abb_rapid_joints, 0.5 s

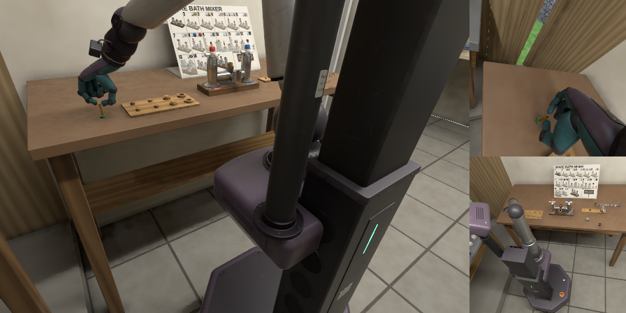R joints -31 20 3 100 15 24 -23, 482 327 873, 0 0 -100, 70 71 0, 5, tips 18 33 106, 18 62 107, 6 43 74, -10 40 66, -21 39 60. Torso joints 512. Base. Camera -275 412 1151, 68 -50 -53, -56 -83 5
MoveAbsJ [-30.9,20.0,3.4,100.0,14.8,24.1,-23.2], vmax, fine, tool0;
g_MoveTo 5.0;
Set_thumb [17.6,32.6,106.3];
Set_index [18.1,61.8,107.4];
Set_middle [6.3,43.4,74.1];
Set_ring [-9.9,40.3,66.2];
Set_little [-21.3,39.3,59.7];
Set_torso [512.5];
Set_base [0.0,0.0,0.0];

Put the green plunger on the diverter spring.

MoveAbsJ [-30.9,20.0,3.4,100.0,14.8,24.0,-23.2], vmax, fine, tool0;
g_MoveTo 0.0;
Set_thumb [17.6,36.6,106.3];
Set_index [19.2,54.3,107.6];
Set_middle [6.2,43.5,74.1];
Set_ring [-9.9,40.2,66.7];
Set_little [-20.9,38.5,59.2];
